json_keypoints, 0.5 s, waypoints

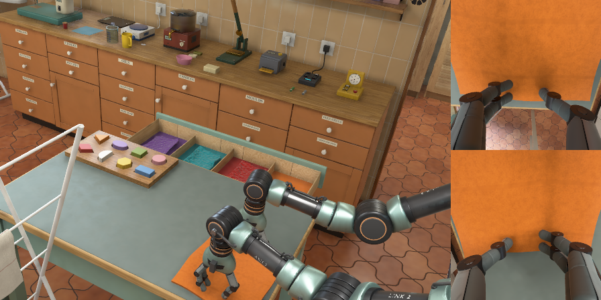R 626 -85 851, 2 0 -100, 100 1 2, 42, tips 0 -30 146, 12 29 147, -12 29 147. L 624 110 852, 3 0 -100, -100 -1 -3, 42, tips 0 30 145, 12 -29 147, -12 -29 147. Base. Camera 256 887 1811, 38 -77 -52, -87 -49 9
{"right": {"points": [623.3, -85.4, 971.4, 595.3, -85.5, 850.7, 657.2, -84.7, 852.2], "thumb": [0.0, -30.3, 145.7], "index": [11.5, 28.9, 146.8], "middle": [-11.5, 28.5, 147.1]}, "left": {"points": [620.6, 109.8, 971.5, 592.9, 109.2, 850.7, 654.6, 110.1, 852.3], "thumb": [0.0, 29.9, 145.3], "index": [11.5, -28.9, 146.8], "middle": [-11.5, -29.0, 146.5]}, "base": [0.0, 0.0, 0.000]}

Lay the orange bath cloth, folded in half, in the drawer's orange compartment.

{"right": {"points": [622.0, -85.7, 958.8, 594.8, -85.2, 838.0, 656.6, -84.9, 839.8], "thumb": [0.0, -30.4, 145.7], "index": [11.5, 29.0, 146.8], "middle": [-11.5, 28.7, 147.0]}, "left": {"points": [619.2, 110.4, 958.3, 591.6, 110.0, 837.5, 653.4, 110.5, 839.2], "thumb": [0.0, 30.0, 145.3], "index": [11.5, -29.4, 146.8], "middle": [-11.5, -29.1, 146.5]}}
